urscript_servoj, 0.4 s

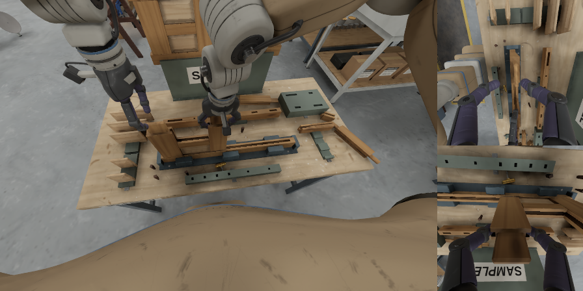R joints 117 -1 -107 104 -68 9 105, 391 -45 227, 20 3 -98, 0 100 3, 52, tips 0 -35 146, 0 34 147. L joints 133 14 -113 106 -69 35 0, 378 147 312, 0 2 -100, 100 -1 0, 37, tips 0 27 146, 0 -26 146. Torso joints 517. Base. Camera 110 -8 609, 47 -7 -88, -13 -99 0
servoj([2.0493, -0.0221, -1.8715, 1.8134, -1.1904, 0.1501, 1.8379]) # right
rq_move(149) # right
set_thumb([0.000, -0.035, 0.146]) # right
set_index([0.000, 0.034, 0.147]) # right
servoj([2.3241, 0.2440, -1.9665, 1.8584, -1.1961, 0.6030, 0.0028]) # left
rq_move(181) # left
set_thumb([0.000, 0.027, 0.146]) # left
set_index([0.000, -0.026, 0.146]) # left
set_torso([0.517])
set_base([0.000, 0.000, 0.0000])

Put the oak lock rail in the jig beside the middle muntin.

servoj([2.0367, -0.0310, -1.9031, 1.8173, -1.1611, 0.1289, 1.8465]) # right
rq_move(180) # right
set_thumb([0.000, -0.025, 0.144]) # right
set_index([0.000, 0.018, 0.143]) # right
servoj([2.3218, 0.2439, -1.9673, 1.8597, -1.1953, 0.6009, 0.0040]) # left
set_torso([0.518])
set_base([0.000, 0.000, -0.0001])
